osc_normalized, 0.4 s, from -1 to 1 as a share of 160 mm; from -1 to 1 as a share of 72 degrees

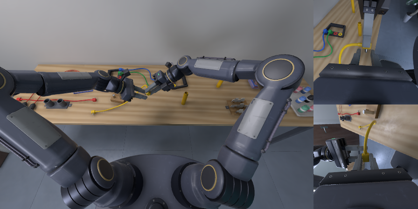R 470 46 256, -16 77 -62, 13 -61 -78, 21. L 463 74 240, 16 -77 -62, -98 -20 0, 30. Base. Camera 44 1 785, 55 1 -84, 1 -100 0

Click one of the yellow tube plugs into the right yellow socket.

[0.000, 0.000, 0.000, 0.000, 0.000, 0.000, 0.99, -0.006, 0.043, 0.031, 0.000, 0.000, 0.000, 0.45, 0.000, 0.000, 0.000]
